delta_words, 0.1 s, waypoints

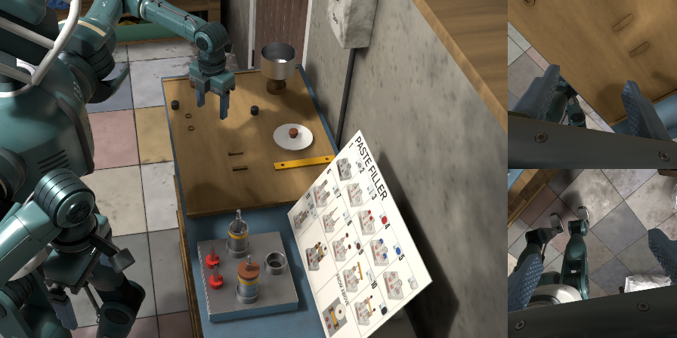R -227 837 567, 0 100 0, -30 0 -95, 110. L -73 1052 1267, -1 100 -1, 78 0 -62, 66. Base. Camera 1227, 2 71 71, 100 -3 0

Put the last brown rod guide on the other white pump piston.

R down 1 L left 15 down 18 away 74 ccw 10 B501500500
